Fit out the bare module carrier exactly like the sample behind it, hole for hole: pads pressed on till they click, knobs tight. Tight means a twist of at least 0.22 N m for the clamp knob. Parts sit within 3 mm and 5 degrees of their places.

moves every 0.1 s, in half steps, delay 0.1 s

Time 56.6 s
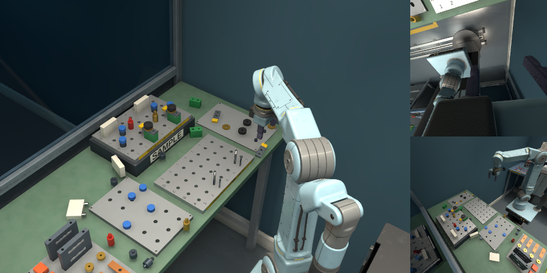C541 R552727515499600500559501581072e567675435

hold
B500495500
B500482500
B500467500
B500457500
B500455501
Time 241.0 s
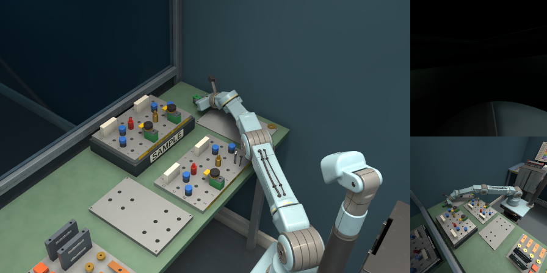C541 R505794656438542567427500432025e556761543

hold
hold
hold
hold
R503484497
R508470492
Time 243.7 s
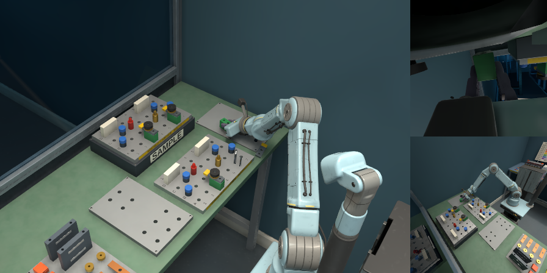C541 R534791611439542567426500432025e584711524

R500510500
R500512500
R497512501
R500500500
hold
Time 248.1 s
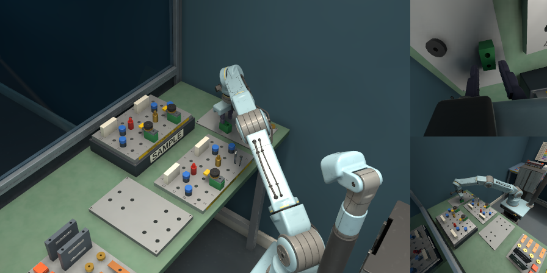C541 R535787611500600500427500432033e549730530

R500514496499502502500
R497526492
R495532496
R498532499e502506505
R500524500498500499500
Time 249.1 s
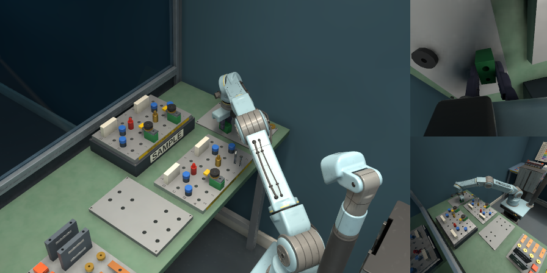C541 R534795610500600499426499433025e548731531

hold
R501496498500500500490
R500480496500494500500
R500464489500482500500
R503464473500456500500
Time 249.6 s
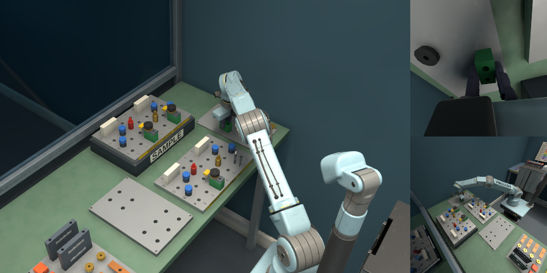C541 R535790608500600500433500425025e549728529

R503468456500430500500
R504472450500418500500
R505476448498416499500
R505478448497414501500
R504478450497416501500
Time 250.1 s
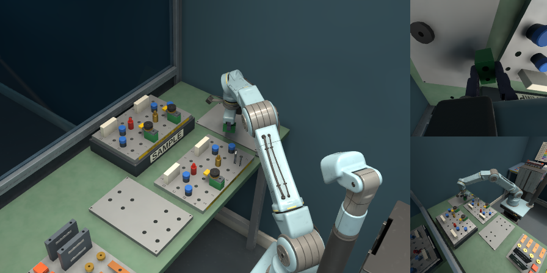C541 R536783594499600500505500400025e553711519

R504478450498418499500
R505478448498416499500e534454465
R505476448500416500500
R506478450500416500500
R502478449498414499500
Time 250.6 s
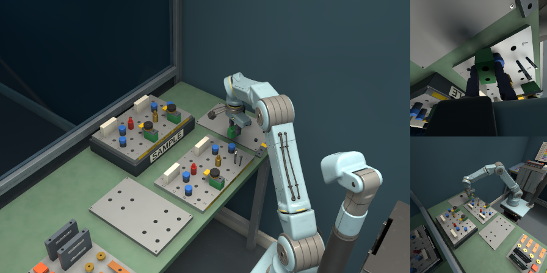C541 R537778581499600500570501429025e562699509

R504478450498416499500
R504478450498418499500
R505476448500416500500
R503478451499418502500
R504478450497416501500
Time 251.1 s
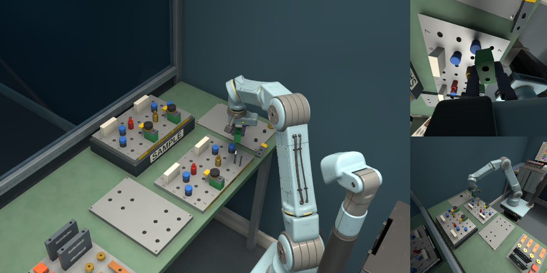C541 R538771567499600500600501501025e569690498

R504478450498416499500
R504480450500418500500
R504488450500418500500
R504498454500424500500
R503516467500444500500e517492485
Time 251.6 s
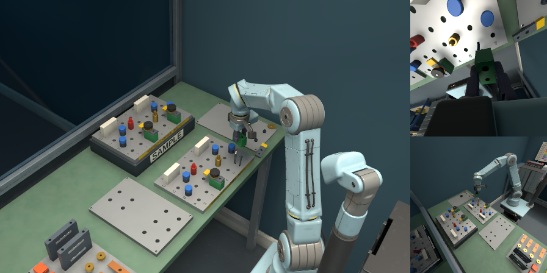C541 R540768554500600500570500571025e574684488

R502530479500468500500
R500522494499488502500
hold
R500500500500500500500
hold
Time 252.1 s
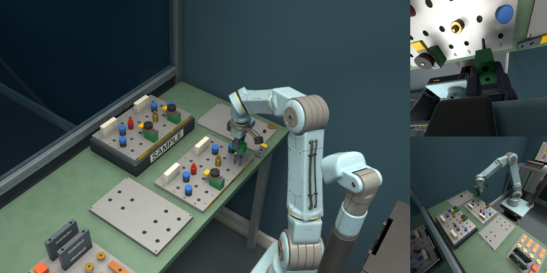C541 R540772551499600500558501581025e576684488

hold
R502504501
R504510502501500503500
R502514501
R500514500
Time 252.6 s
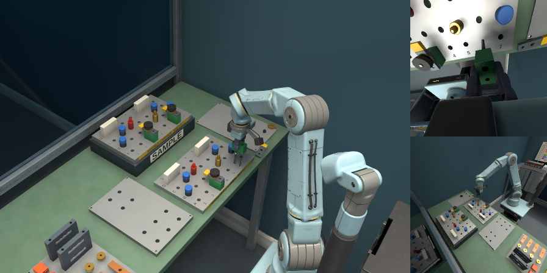C541 R540774551498600500558501581025e576684489

R499518502
R500522500
R500526500
R501526498
R500526500
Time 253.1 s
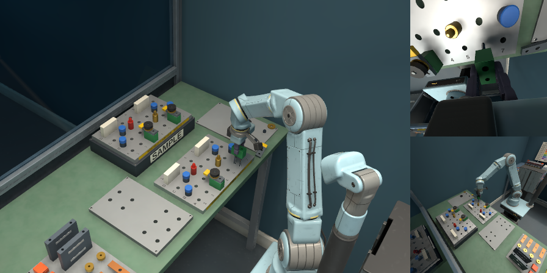C541 R540780551498600500559501581025e576686492

R500526500
R498528499
R498528499
R500526500
R502526501
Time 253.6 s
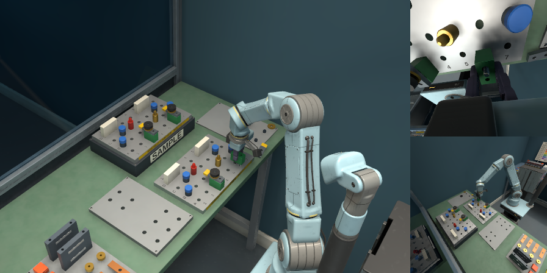C541 R540788551498600500558501581025e575688496

R500522500
R500518500
R500510500
hold
hold
R500502500500500500510
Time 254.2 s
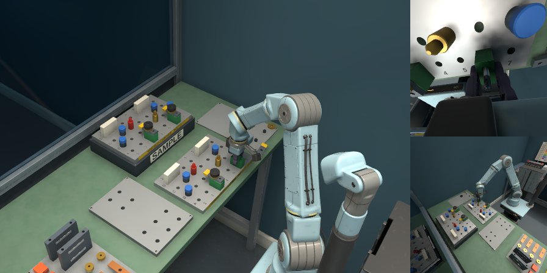C541 R540792551498600500559501581025e574689498

R500502500500500500508
hold
hold
R501488498
R499466497
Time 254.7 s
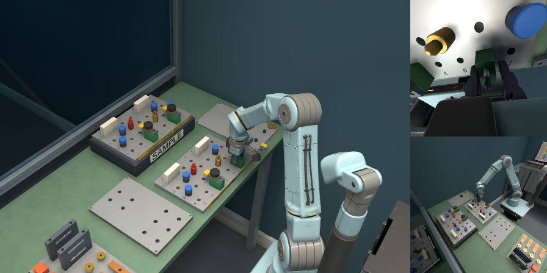C541 R540790551499600500559501581033e574689497

R498434499
R499400502
R509386510499512502500
R521394526497534503500
R539446547496558505500
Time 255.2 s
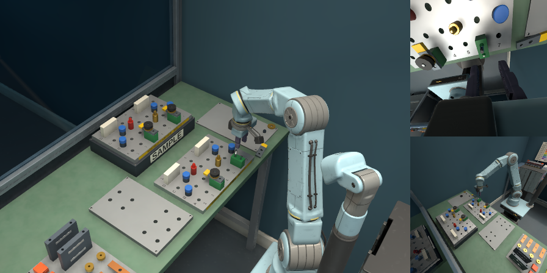C541 R542766554497600500568502574033e576683486

R553518566496578505500
R561568576497590507500e515534567
R561586576499590508500e517538572
R564588575501590509500
R561588576503592508500
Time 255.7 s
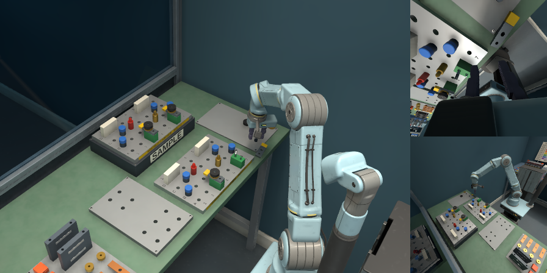C541 R558781573490600502600510501033e580691502

R554576564503578508500
R537552546502554505500
R525532528502534501500
R510514513502514501500
hold
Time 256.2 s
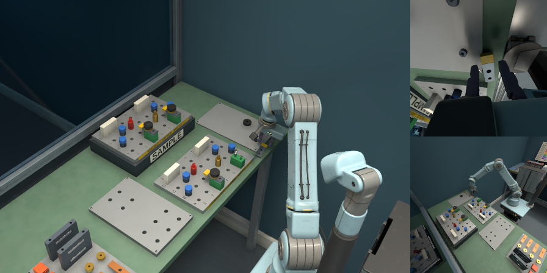C541 R567794585489599508589514457033e580699512

hold
hold
R500508500501502498500
R500518500
R500522500
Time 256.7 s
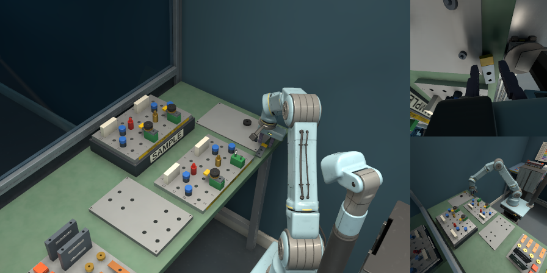C541 R567796585489599509589513456033e580700513

R502522501
R503514499
R501506498500500500483
hold
R500502500
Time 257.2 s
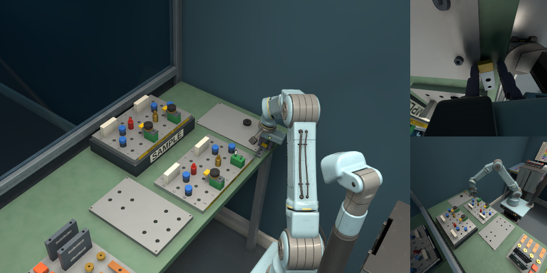C541 R567799585489599509589514456024e580701514

hold
hold
hold
R500498500501500498490
R494480498501496498500
R487460490500486500500
